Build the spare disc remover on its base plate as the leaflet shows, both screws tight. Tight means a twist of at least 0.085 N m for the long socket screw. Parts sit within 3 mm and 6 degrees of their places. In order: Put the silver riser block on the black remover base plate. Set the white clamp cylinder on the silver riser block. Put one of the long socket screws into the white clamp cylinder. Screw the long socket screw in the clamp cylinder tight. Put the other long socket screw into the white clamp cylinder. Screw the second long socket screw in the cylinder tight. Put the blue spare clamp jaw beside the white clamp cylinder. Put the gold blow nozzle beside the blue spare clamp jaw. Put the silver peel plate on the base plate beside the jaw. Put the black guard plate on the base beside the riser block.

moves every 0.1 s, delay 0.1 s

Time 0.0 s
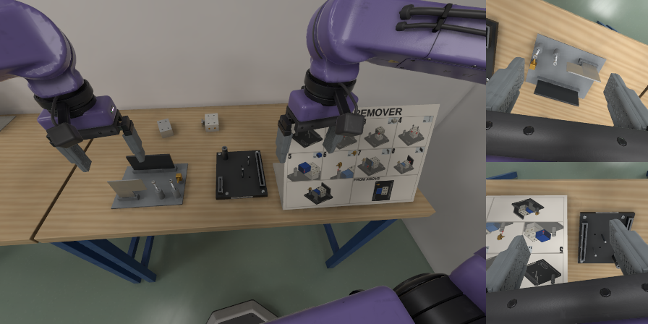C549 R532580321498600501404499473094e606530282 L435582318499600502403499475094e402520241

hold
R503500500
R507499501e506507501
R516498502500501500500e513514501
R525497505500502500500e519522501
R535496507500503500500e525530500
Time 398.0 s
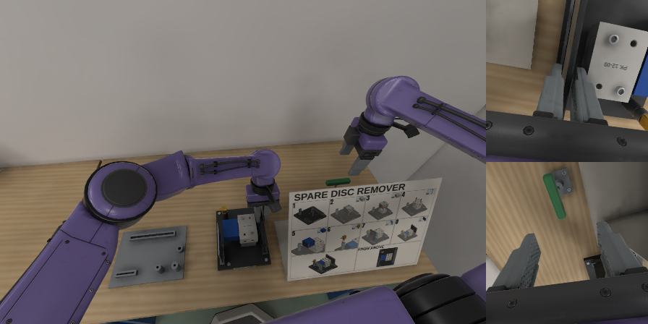C549 R579618347498600499501499400067e627568279 L516660324502597476401499488015e453573292

L499489501
L500484502
L500480503
L499479503
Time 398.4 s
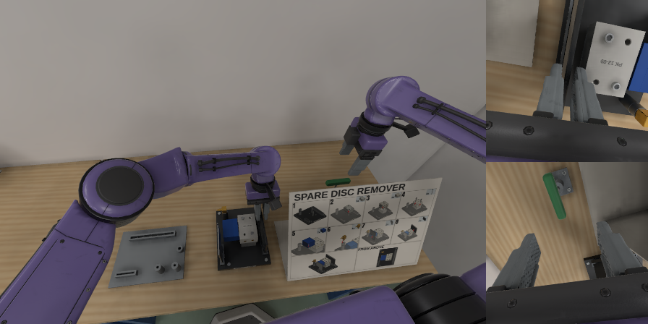C549 R579618347498600499501499400067e627568279 L516656324502597476401499488015e453571292

L499479502
L499480502
L500486502
hold
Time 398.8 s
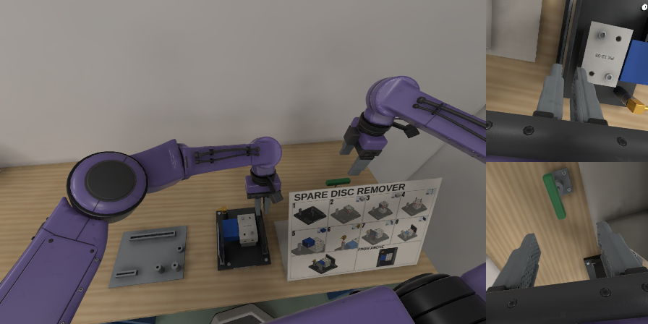C549 R579618347498600499501499400067e627568279 L515649325502597476401500488015e452566291

L500498500
hold
hold
L497496499500500500511
L493492499
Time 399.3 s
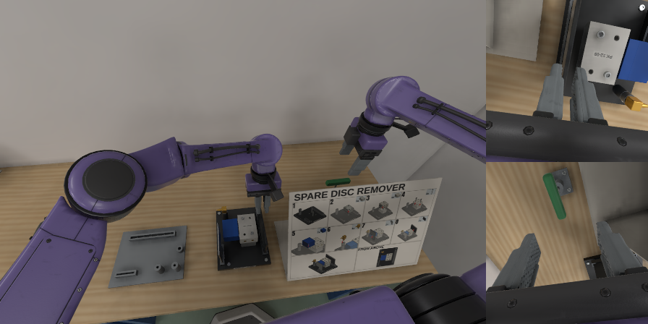C549 R579618347498600499501499400067e627568279 L515648325502597476401499488015e452566291

L488485498e484490500
L482480496501501500540
L472476492502502500540
L462475488503505500539
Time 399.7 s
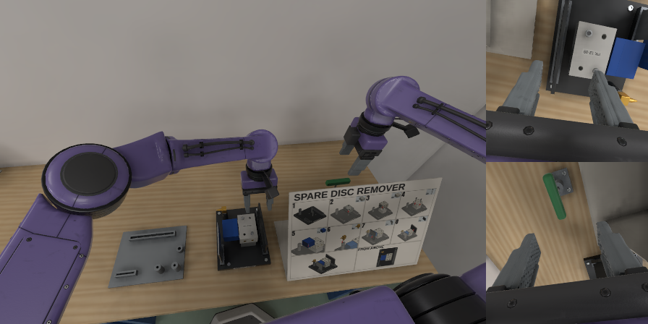C549 R579618347498600499501499400067e627568279 L510642324502597477401500489066e445560291

L455477483504507499500e452469490
L451479480505510499500e448471486
L450480477506511499500e446474482
L450479476506512500500e448475477
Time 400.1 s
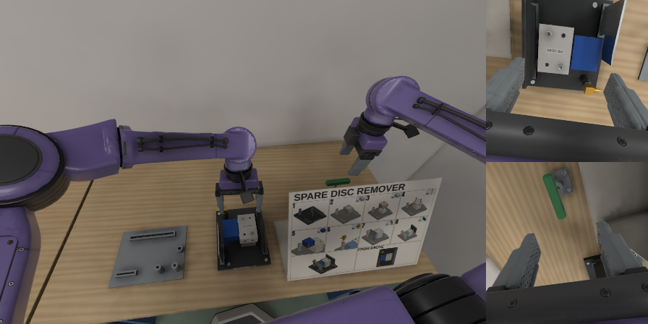C549 R579619347498600499501499400067e627568279 L497636319502598482400501497094e433552288

L451479477506512500500e450478474
L451480479506512500500e451481471
L450481478506512500500e450485468
L449482476506512500500e449488463
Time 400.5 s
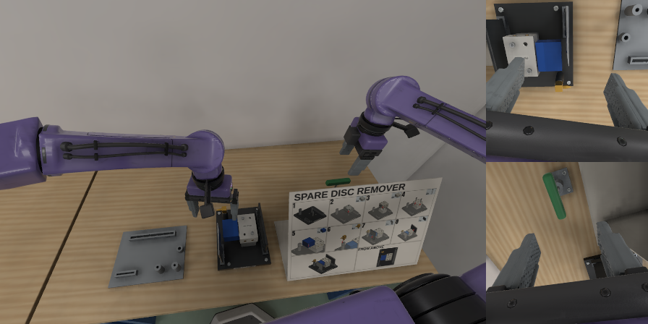C549 R579618347498600499501499400067e627568279 L478628311500600491401502513094e411543276

L450482475506512500500e450492459
L452483476506511500500e453496457
L458484479505510500500e459500460
L464487483504508501500e466503464
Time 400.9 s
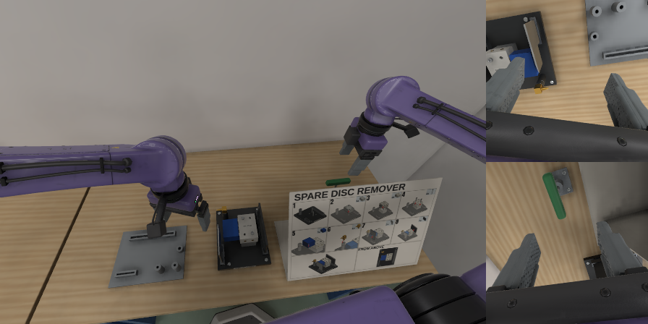C549 R579618347498600499501499400067e627568279 L462622303501600499403501526094e395541262

L473491488503506501500
L480495492502504501500
hold
L495499498
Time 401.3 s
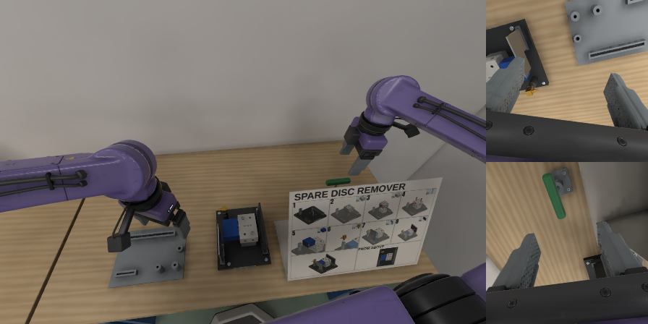C549 R579618347498600499501499400067e627568279 L455619299500600502405500531094e388542254

hold
hold
hold
hold
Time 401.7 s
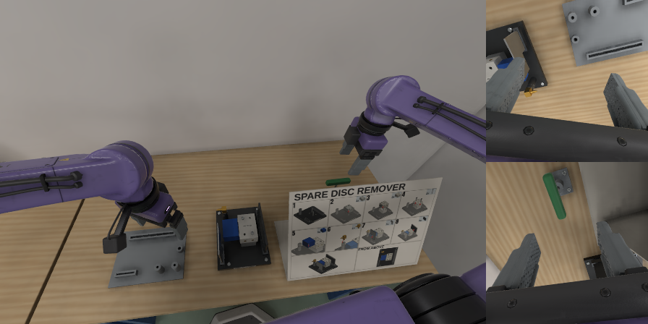C549 R579618347498600499501499400067e627568279 L454619299500600502405499531094e387542254

hold
hold
hold
hold
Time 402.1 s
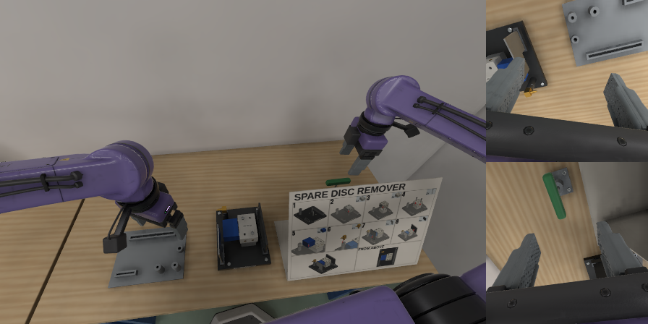C549 R579618347498600499501499400067e627568279 L454619299500600502405499531094e388542254

done
